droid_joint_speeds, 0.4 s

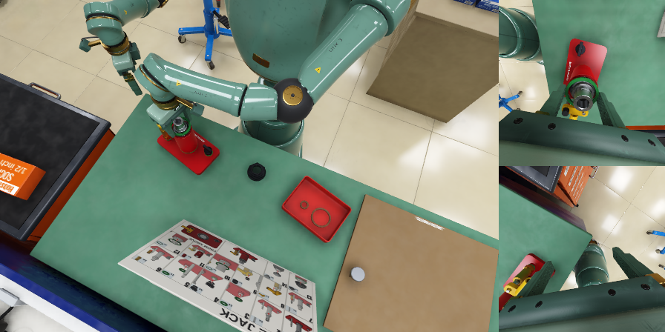R joints 22 35 -14 113 149 164 -10, 390 -311 132, 0 0 -100, -60 -80 0, 110. L joints 73 -3 -81 71 106 -113 16, 446 -70 154, 0 0 -100, 100 -5 0, 59. Torso joints 458. Base. Camera 660 321 853, -30 -21 -93, -58 81 1

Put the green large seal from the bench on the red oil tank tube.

[0.00, 0.00, 0.00, 0.00, 0.00, 0.00, 0.00, 0.00, -0.01, 0.00, 0.00, -0.02, -0.01, 0.01, -0.02, 0.52, 0.000, 0.000, 0.000, 0.000]
